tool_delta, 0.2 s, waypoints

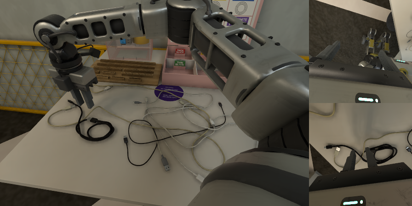R -219 311 347, 1 100 -1, 94 -1 -34, 28. L -377 -48 -146, 0 100 0, 77 0 64, 110. Base. Head -40 42. Camera 364, 0 67 74, 100 0 0

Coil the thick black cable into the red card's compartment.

R509467506501500444500 L500500500 B500500500
